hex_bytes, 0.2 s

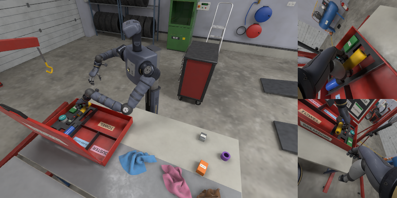R -509 799 1133, 0 100 0, -53 0 -85, 79, tips 15 -1 124, 21 94 126, 4 94 125, -13 95 122, -27 93 108. L -555 881 839, -8 98 -19, 92 0 -39, 28, tips 15 -24 124, 20 -66 125, 4 -68 125, -13 -65 121, -28 -65 110. Base. Camera 982, 1 67 74, 100 -1 0

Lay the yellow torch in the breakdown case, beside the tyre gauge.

8008008008008008002BB80080080080080080080080080080080080080080080080D7DD852800800800DC8800800800800800800800800800800800800800800800800800800
